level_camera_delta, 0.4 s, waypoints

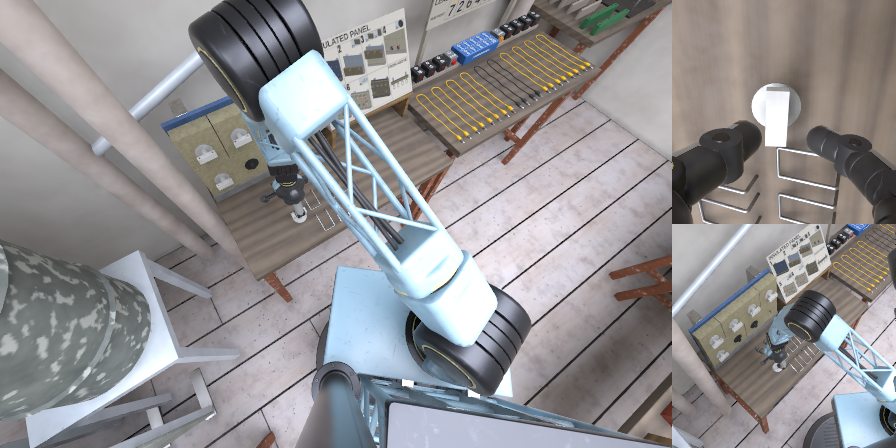R -155 916 498, -3 100 3, -48 -4 87, 32, tips 0 -29 176, 30 118 163, 0 27 178, -30 119 162. Base. Camera 1015, 0 91 42, 100 0 0

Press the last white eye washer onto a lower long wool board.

R510513501496500497501t500500500i500507494m500500501r500505494 B500500500
